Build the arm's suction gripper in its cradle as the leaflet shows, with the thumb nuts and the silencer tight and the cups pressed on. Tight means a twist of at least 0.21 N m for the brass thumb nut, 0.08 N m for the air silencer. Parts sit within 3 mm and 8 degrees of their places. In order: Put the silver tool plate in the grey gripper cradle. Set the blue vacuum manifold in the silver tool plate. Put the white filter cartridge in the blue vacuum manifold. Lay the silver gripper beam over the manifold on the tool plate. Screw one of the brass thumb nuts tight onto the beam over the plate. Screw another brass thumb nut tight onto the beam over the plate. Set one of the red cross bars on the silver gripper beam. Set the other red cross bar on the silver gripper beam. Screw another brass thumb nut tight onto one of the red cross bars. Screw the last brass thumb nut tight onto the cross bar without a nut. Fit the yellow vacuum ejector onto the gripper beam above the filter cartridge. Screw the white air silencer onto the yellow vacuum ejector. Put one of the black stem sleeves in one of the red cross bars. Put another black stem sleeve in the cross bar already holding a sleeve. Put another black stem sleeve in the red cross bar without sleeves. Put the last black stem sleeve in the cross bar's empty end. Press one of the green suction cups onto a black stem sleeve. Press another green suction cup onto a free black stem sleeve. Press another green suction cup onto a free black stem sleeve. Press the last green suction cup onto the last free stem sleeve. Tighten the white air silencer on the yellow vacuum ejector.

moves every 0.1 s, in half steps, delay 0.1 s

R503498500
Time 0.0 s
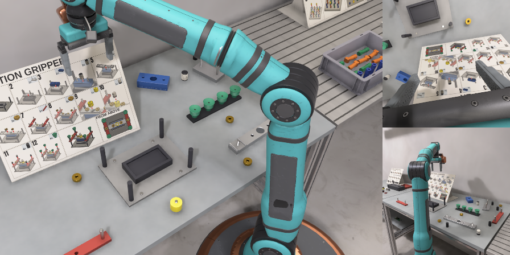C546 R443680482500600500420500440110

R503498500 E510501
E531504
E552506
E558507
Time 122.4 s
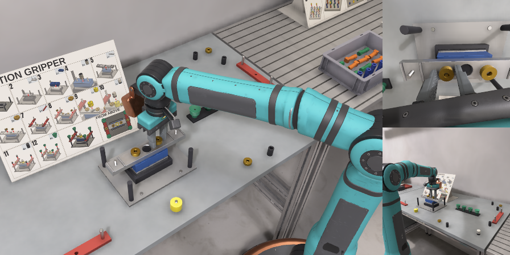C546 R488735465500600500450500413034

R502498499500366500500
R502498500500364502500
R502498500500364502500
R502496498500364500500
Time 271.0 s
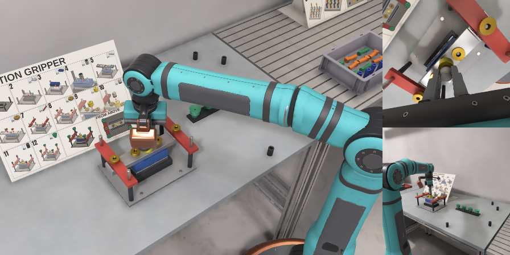C546 R480727459500600500600500493021

R502498500500634500500
R502498499500636500500
R502498499500636500500
R501498499499634501500
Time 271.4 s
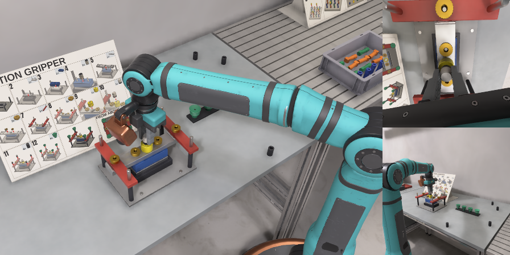C546 R480727459500600501560500420021

R503498499499634502500
R503498499499634502500
R502498498500636500500
R502498500500636500500
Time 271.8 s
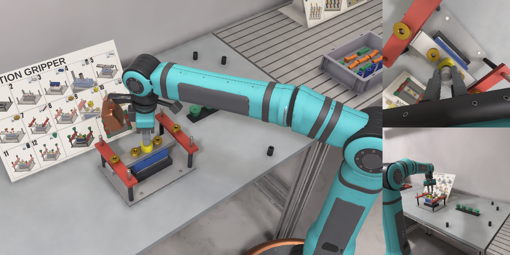C546 R481727459500600500487500401021

R502498500500636500500
R502498499501636502500
R502498499501636502500
R501498499500636500500
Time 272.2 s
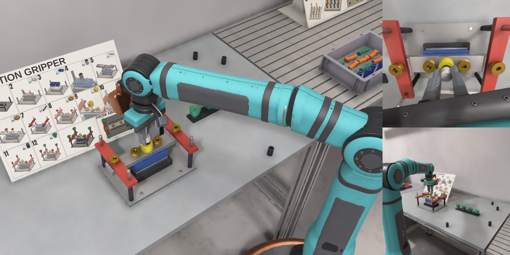C546 R481727459501600500427501432021

R503498499500634500500
R502498501500634500500
R502498500500636500500
R502498500500636500500
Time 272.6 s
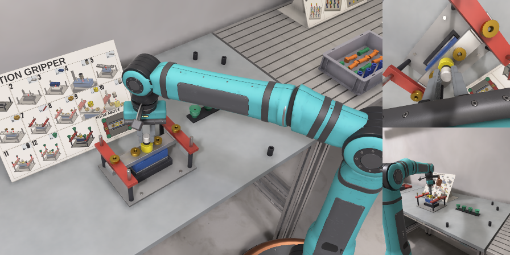C546 R480727459501600499401501513021

R502498500500636500500
R502498499500636500500
R502498499500636500500
R503498500500634500500
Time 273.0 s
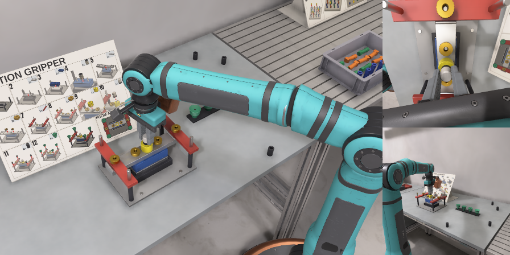C546 R480727459500600499439501579021

R503498499500634500500
R503498499500628500500
R502498500500592500500
R502498500500550500500
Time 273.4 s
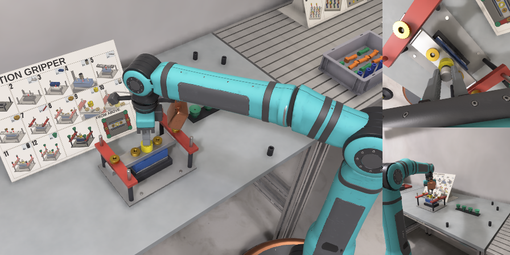C546 R480727459500600500510500599021

hold
hold
hold
hold
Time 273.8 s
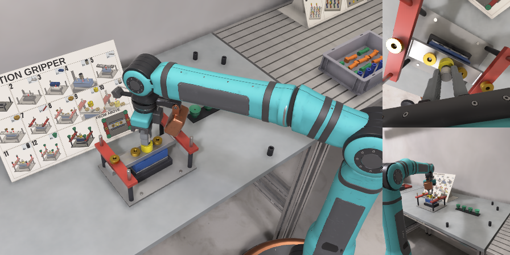C546 R480727459500600499523501597021

R502498500500500500510
R502498500500500500507
hold
hold
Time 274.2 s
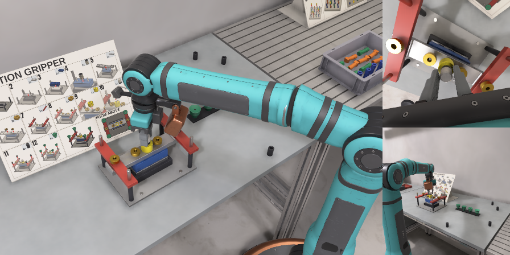C546 R480727459500600499523501597028

R504496499500476500500
R504498499500432500500
R502498500500390500500
R502498500500366500500
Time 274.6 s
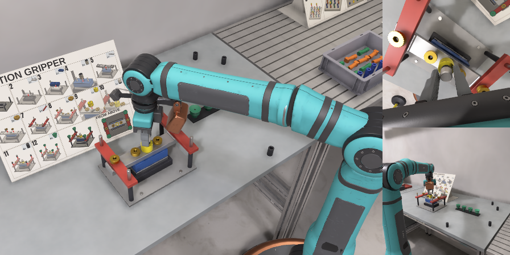C546 R480727459500600499503501600028

R502498498502358500500
R502496499501356502500
R503496499501356503500
R503496500500356500500
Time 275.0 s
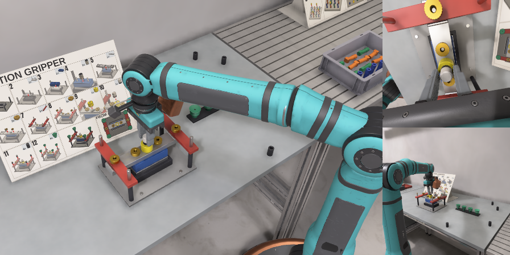C546 R480727459500600500422500563028

R503498500500356500500
R502498499500356500500
R502498499500356500500
R504498500500356502500
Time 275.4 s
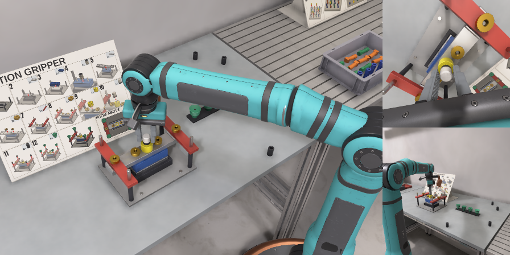C546 R480727459501600499400501496028

R504498499500356502500
R503498499499356502500
R503496499500356500500
R501498499501356501500
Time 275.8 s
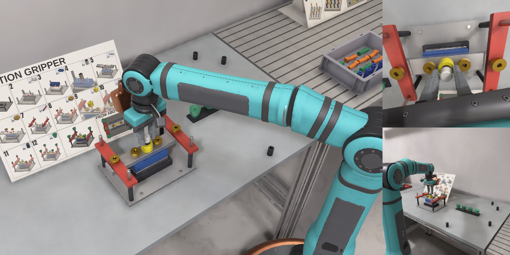C546 R480727459501600500436500423028

R503498501501356502500
R502498499500356500500
R502496500500356500500
R502496500500356500500
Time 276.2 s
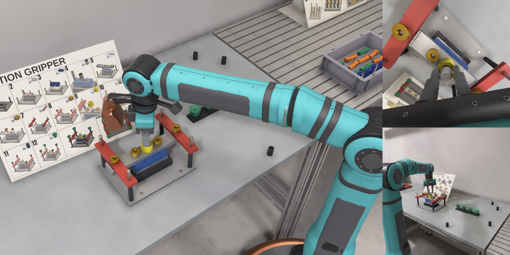C546 R480727459500600501524500403028

R502496500500356500500
R503498499500356500500
R503498500500356500500
R503498500500356500500
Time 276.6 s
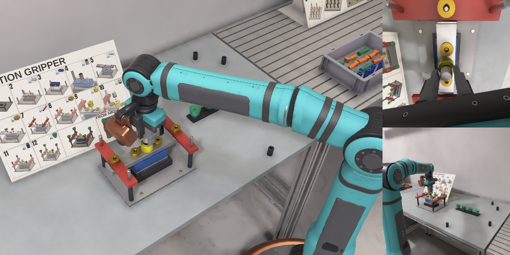C546 R480727459500600501583500444028

R503498501500380500500
R502498499500424500500
hold
hold
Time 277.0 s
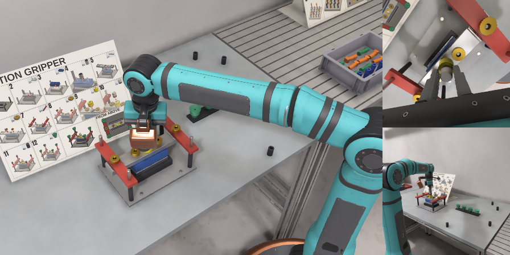C546 R480727459499600500600501503028

hold
hold
R502498500500500500486
hold
hold
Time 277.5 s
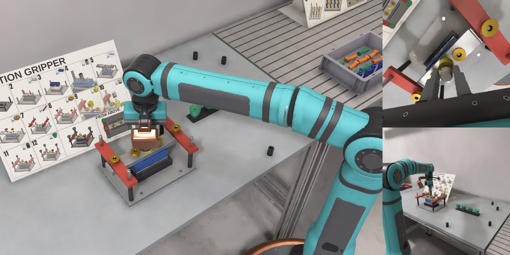C546 R480727459500600500600500505021

hold
R502498500500526500492
R502498500500570500500
R502498500500610500500
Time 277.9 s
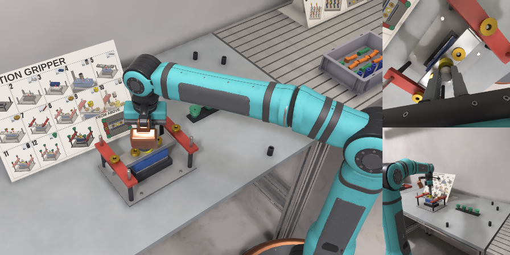C546 R480727459500600500600500498021

R502498500500634500500
R502498499500640500500
R502498499500644500500
R502498499500644500500
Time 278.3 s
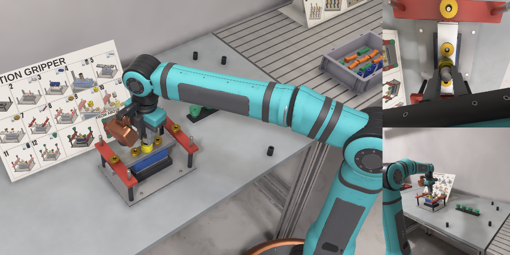C546 R480727459500600500564500423021

R503498500500644500500
R503498499500644500500
R502498499500644500500
R502498500500644500500
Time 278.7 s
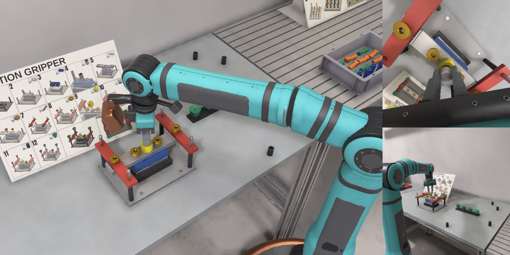C546 R480727459501600500497500400021

R502498500500644502500
R502498499501644502500
R502498499500644500500
R501498499500644500500
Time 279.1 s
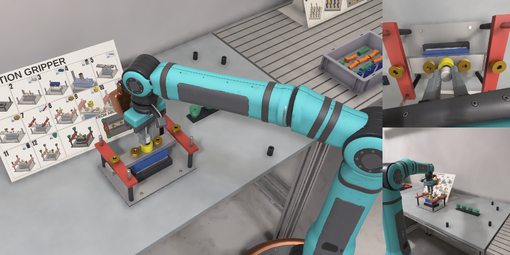C546 R480727459501600500424500435021

R503498499500644500500
R503498499500644500500
R502498500500644500500
R502498500500644500500
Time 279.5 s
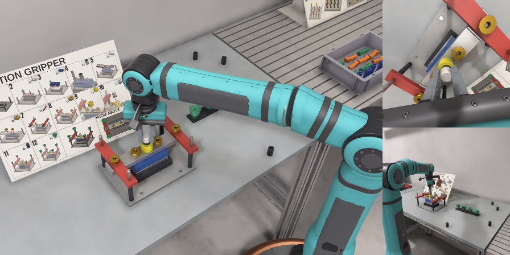C546 R480727459501600499403501522021

R502498500500644500500
R502498499500644500500
R502498499500644500500
R503498500500646500500
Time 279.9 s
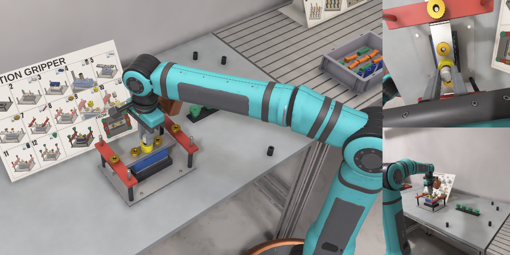C546 R480727459500600499451501587021

R503498499500646500500
R503498499500620500500
R502498500500574500500
hold
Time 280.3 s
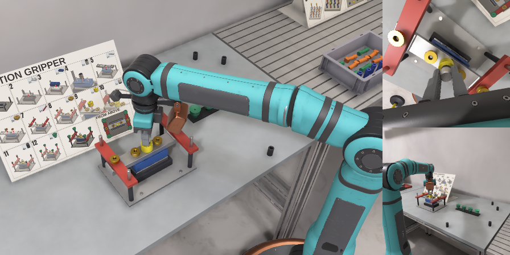C546 R480727459500600500519500598021

R502498500500510500500
hold
hold
R502498500500500500510
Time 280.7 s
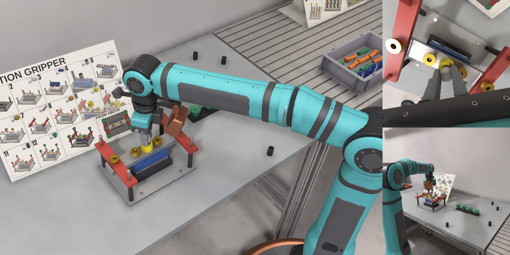C546 R480727459500600500524500597021

R502498500500500500508
hold
hold
R504496499500494500500
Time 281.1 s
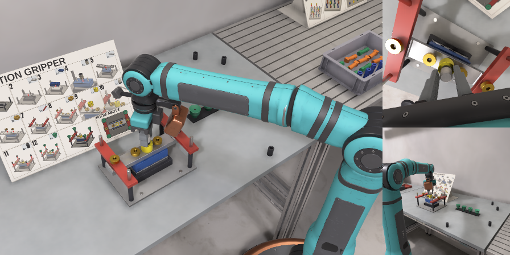C546 R480727459500600499524501597029

R504496499500466500500
R502496500500432500500
R502498500500406500500
R502498500500402500500
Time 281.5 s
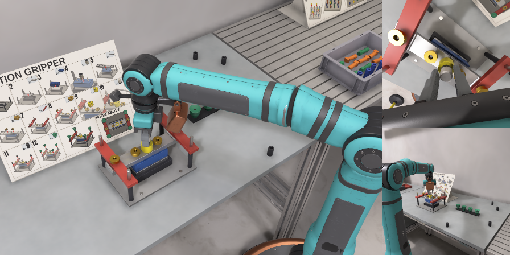C546 R480727459500600499494501600029

R502498498500428500500
R502498498502460502500
hold
hold
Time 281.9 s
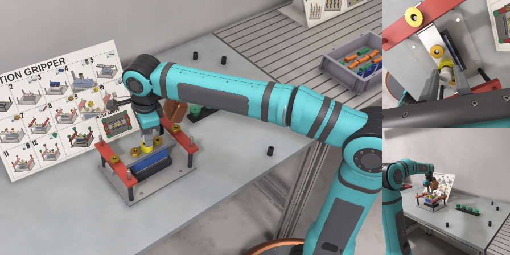C546 R480727459500600500462500593029

R503496499500500500500
R503498499500500500485
hold
R503498499
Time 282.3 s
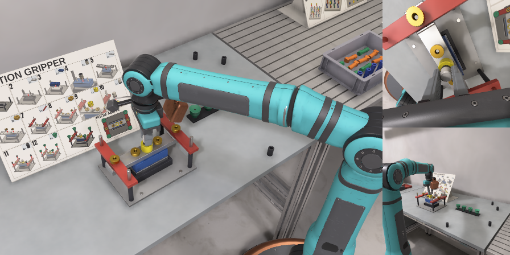C546 R480727459500600500462500593021

hold
R503498499500506500492
R503498499500536500500
R503498499500568500500
R503498499500594500500
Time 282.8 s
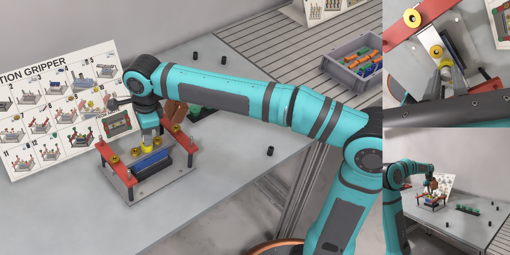C546 R480727459500600500478500597021

R502498500500598500500
R502498500500572500500
R502498500500540500500
hold
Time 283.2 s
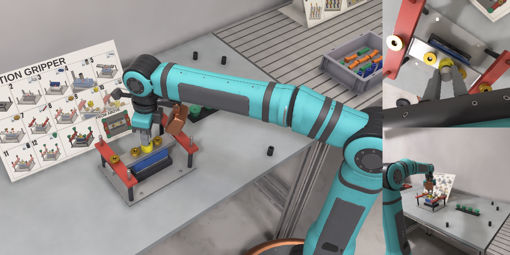C546 R480727459500600500520500598021

hold
hold
hold
R502498500500500500511
hold
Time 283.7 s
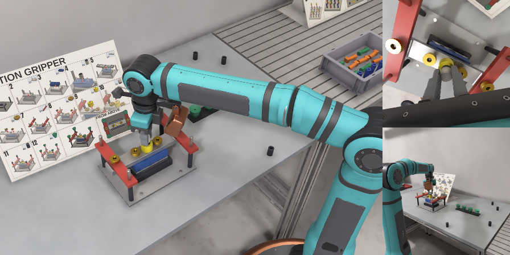C546 R480727459500600500524500597029

hold
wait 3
R504474499
R510452500
R538440505
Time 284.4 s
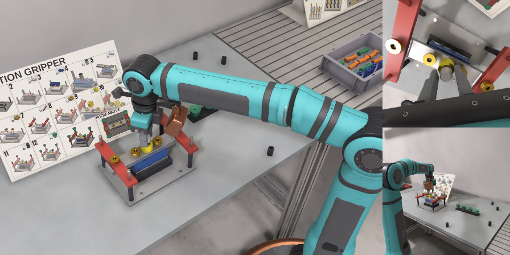C546 R480726459500600500524500597032

R573448511
R607466517
R625482521
R633494521500498500500
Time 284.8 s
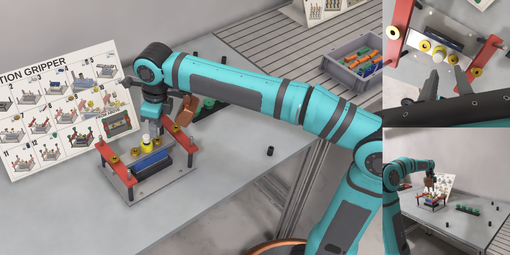C546 R492718461500600500524500597032

R633498521
R633504521
R632512520
R628526521
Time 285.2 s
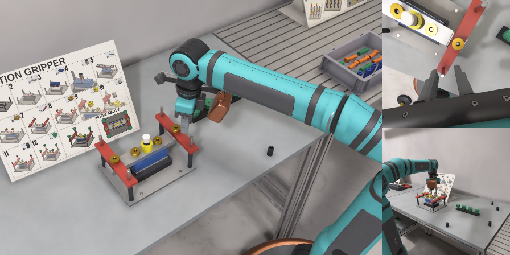C546 R511718464499600499523501597032

R626540520
R622550521
R621554519
R621554519
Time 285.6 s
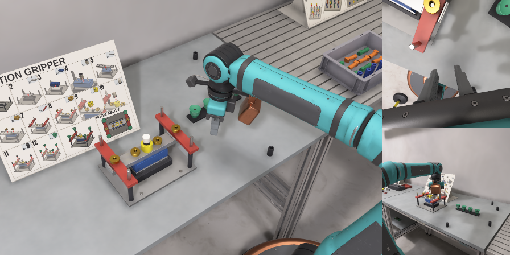C546 R534725468499600499523501597032

R621554519501498498503
R621556519
R621556519
R621556520
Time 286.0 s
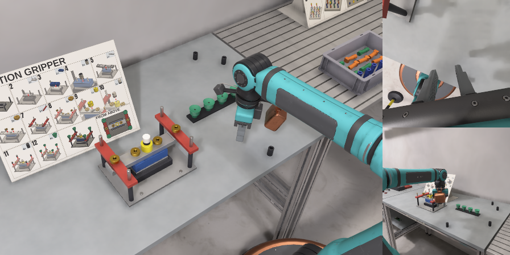C546 R552733471499600499522501598035

R619554518
R602546514
R576534512
R547520508
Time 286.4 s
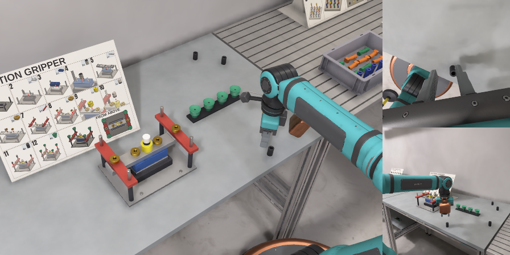C546 R572743475499600499522501598035

hold
hold
hold
hold
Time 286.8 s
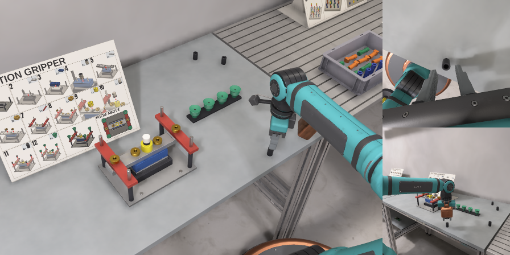C546 R576745475500600500522501598035

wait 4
R500500498
hold
hold
R500498500
hold
R500500500
R500514498
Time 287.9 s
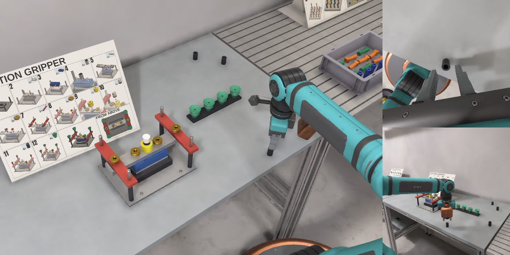C546 R576745476500600500522500598035

R500532498
R502544498
R502546498
R502536500
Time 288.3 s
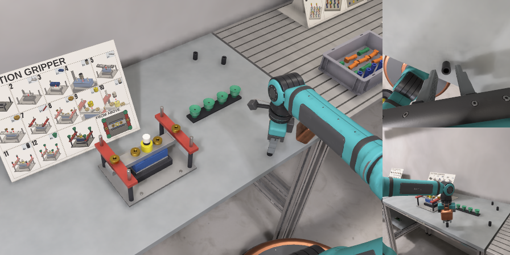C546 R576750475500600500522500598035

R500524500
hold
hold
R502500498
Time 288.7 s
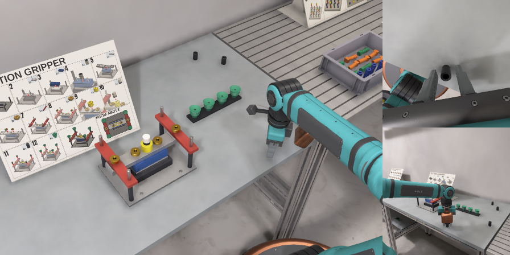C546 R576754476500600500522500598035

R502498498502500500479
hold
hold
hold
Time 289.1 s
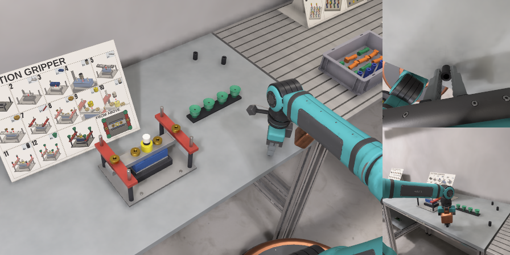C546 R576754475500600500522500598018

hold
R502500500500500500495
hold
hold
R500498498
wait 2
R498474498
R489450496
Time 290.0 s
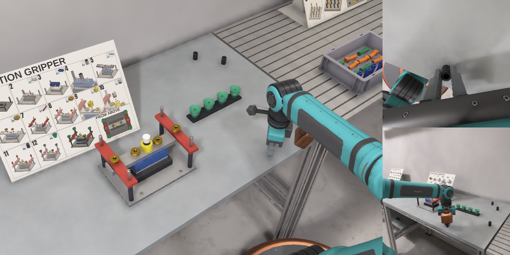C546 R576754475500600500522500598018

R459430489
R426424482
R400424475
R389428472498498502500
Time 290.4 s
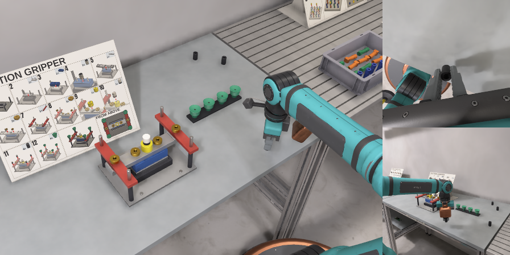C546 R569744474501600501522499598018

R385430471
R383430471
R383430471
R382430468
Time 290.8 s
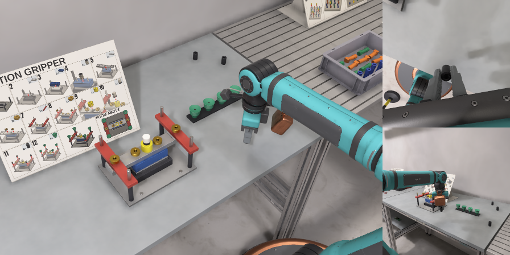C546 R550732469501600501521499598018

R383430468
R383430468
R381436469
R381446471
